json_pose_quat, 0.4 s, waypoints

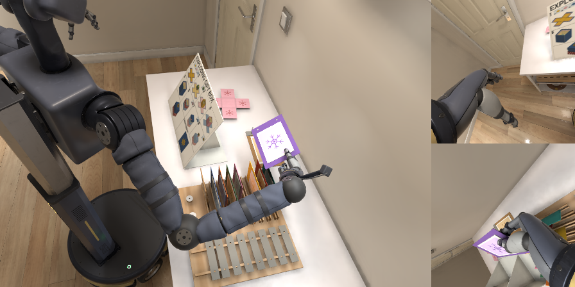R 465 -559 239, 66 75 -7, 37 -40 -84, 0, tips 14 41 124, 22 53 126, 6 54 125, -10 43 56, -22 41 51. L 317 374 343, 0 0 -100, -100 0 0, 96, tips 15 12 123, 21 -106 124, 4 -106 125, -13 -107 122, -28 -104 102. Base. Camera -168 -729 1002, 50 38 -78, 66 -75 6
{"right": {"position": [0.465, -0.559, 0.239], "rotation": [0.545, -0.730, 0.054, -0.408], "gripper": 0.000, "thumb": [0.014, 0.041, 0.124], "index": [0.022, 0.053, 0.126], "middle": [0.006, 0.054, 0.125], "ring": [-0.010, 0.043, 0.056], "little": [-0.022, 0.041, 0.051]}, "left": {"position": [0.317, 0.374, 0.343], "rotation": [0.000, -0.707, 0.707, 0.000], "gripper": 0.096, "thumb": [0.015, 0.012, 0.123], "index": [0.021, -0.106, 0.124], "middle": [0.004, -0.106, 0.125], "ring": [-0.013, -0.107, 0.122], "little": [-0.028, -0.104, 0.102]}, "base": [0.000, 0.000, 0.000]}

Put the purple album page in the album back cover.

{"right": {"position": [0.513, -0.538, 0.216], "rotation": [0.577, -0.729, 0.137, -0.342], "thumb": [0.020, 0.078, 0.104], "index": [0.019, 0.033, 0.116], "middle": [0.005, 0.036, 0.114], "little": [-0.021, 0.041, 0.051]}, "base": [0.000, 0.000, -0.001]}
